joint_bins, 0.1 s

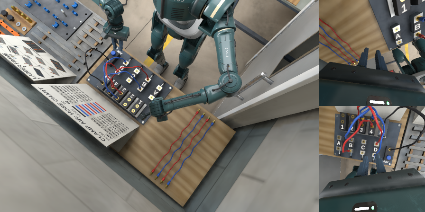R joints 99 43 -91 131 79 -82 67, 387 -98 260, 33 13 -94, 38 -93 0, 21. L joints 94 44 -103 84 100 -90 -3, 486 266 172, -19 3 -98, -65 -75 11, 21. Torso joints 492. Base. Camera 640 366 1208, -15 -12 -98, -62 79 0

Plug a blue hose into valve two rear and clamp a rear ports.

129 129 131 126 131 130 118 55 128 127 125 124 128 121 136 49 128 128 128 128
